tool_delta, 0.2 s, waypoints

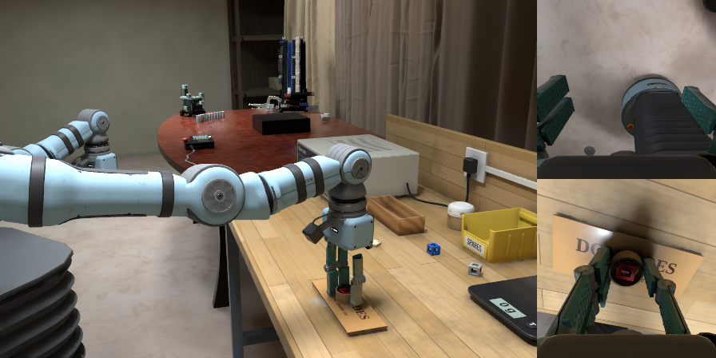R 129 419 752, 2 100 1, 48 0 -88, 38. L -450 400 1188, 0 100 0, 85 0 -52, 120. Camera 1211, -1 27 96, 100 3 0

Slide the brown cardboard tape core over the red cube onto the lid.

R500500504500500500497 L500500504
